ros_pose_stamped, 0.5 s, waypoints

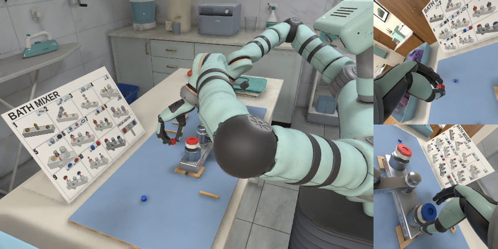R 549 -93 121, 0 0 -100, 87 50 0, 57, tips 13 5 105, 20 74 106, 5 74 106. L 548 221 198, 0 0 -100, -77 -64 0, 9, tips 12 -28 104, 20 -49 105, 5 -50 105. Base. Camera 264 759 587, 36 -79 -50, -92 -40 -3
right_pose: {position: {x: 0.5494, y: -0.0930, z: 0.1207}, orientation: {x: -0.501, y: -0.866, z: -0.002, w: 0.001}}
right_gripper: {position: 0.0567}
right_thumb: {thumb_x: 0.0130, thumb_y: 0.0046, thumb_z: 0.1046}
right_index: {index_x: 0.0195, index_y: 0.0739, index_z: 0.1057}
right_middle: {middle_x: 0.0054, middle_y: 0.0740, middle_z: 0.1058}
left_pose: {position: {x: 0.5481, y: 0.2205, z: 0.1980}, orientation: {x: 0.906, y: -0.424, z: -0.001, w: 0.001}}
left_gripper: {position: 0.0094}
left_thumb: {thumb_x: 0.0122, thumb_y: -0.0277, thumb_z: 0.1040}
left_index: {index_x: 0.0199, index_y: -0.0493, index_z: 0.1052}
left_middle: {middle_x: 0.0049, middle_y: -0.0501, middle_z: 0.1052}
base: {forward: 0.0000, left: 0.0000, turn_left: 0.000}

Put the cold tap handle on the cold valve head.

right_pose: {position: {x: 0.5337, y: -0.1318, z: 0.1607}, orientation: {x: -0.501, y: -0.866, z: -0.002, w: 0.001}}
right_gripper: {position: 0.0643}
right_thumb: {thumb_x: 0.0130, thumb_y: 0.0001, thumb_z: 0.1046}
right_index: {index_x: 0.0196, index_y: 0.0785, index_z: 0.1057}
right_middle: {middle_x: 0.0054, middle_y: 0.0785, middle_z: 0.1058}
left_pose: {position: {x: 0.5476, y: 0.2126, z: 0.1960}, orientation: {x: 0.906, y: -0.424, z: -0.001, w: 0.001}}
left_gripper: {position: 0.0000}
left_thumb: {thumb_x: 0.0132, thumb_y: -0.0337, thumb_z: 0.1027}
left_index: {index_x: 0.0200, index_y: -0.0468, index_z: 0.1052}
left_middle: {middle_x: 0.0048, middle_y: -0.0463, middle_z: 0.1034}
base: {forward: 0.0002, left: 0.0002, turn_left: 0.001}
